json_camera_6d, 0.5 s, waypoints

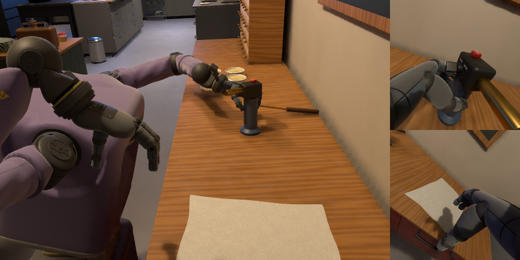R -117 52 563, 5 89 45, 100 -3 -7, 82, tips 17 -9 105, 26 89 107, 7 89 107. L 176 -79 1070, 34 81 -48, -93 22 -30, 38, tips 18 -9 106, 26 -62 106, 7 -62 106. Camera 509, -6 -89 -45
{"right": {"position": [-0.117, 0.052, 0.563], "rotation": [0.050, -0.454, 0.890, 0.997, -0.026, -0.069], "gripper": 0.082, "thumb": [0.017, -0.009, 0.105], "index": [0.026, 0.089, 0.107], "middle": [0.007, 0.089, 0.107]}, "left": {"position": [0.176, -0.079, 1.070], "rotation": [0.138, -0.546, -0.826, -0.929, 0.218, -0.299], "gripper": 0.038, "thumb": [0.018, -0.009, 0.106], "index": [0.026, -0.062, 0.106], "middle": [0.007, -0.062, 0.106]}}

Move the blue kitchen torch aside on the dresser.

{"right": {"position": [-0.117, 0.052, 0.563], "rotation": [0.050, -0.453, 0.890, 0.997, -0.027, -0.069], "gripper": 0.062, "thumb": [0.017, 0.002, 0.107], "index": [0.026, 0.081, 0.107], "middle": [0.007, 0.083, 0.107]}, "left": {"position": [0.176, -0.080, 1.070], "rotation": [0.137, -0.545, -0.827, -0.931, 0.215, -0.296], "gripper": 0.072, "thumb": [0.018, 0.007, 0.106], "index": [0.026, -0.084, 0.107], "middle": [0.007, -0.082, 0.107]}}
